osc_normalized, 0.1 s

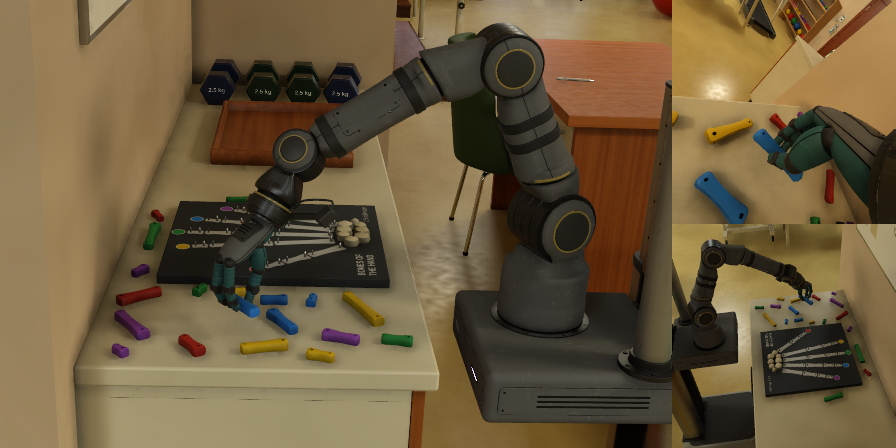R 515 122 51, 0 0 -100, 80 59 0, 10, tips 13 27 104, 19 49 105, 4 49 106. Base. Camera 466 1422 658, -6 -93 -35, -100 5 4

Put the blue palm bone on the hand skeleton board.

[-0.005, -0.037, 0.006, 0.000, 0.000, -0.069, 1.00, 0.000, 0.000, 0.000, 0.000, 0.000, 0.000, 0.000, 0.000, 0.000, 0.000, 0.000, 0.000]
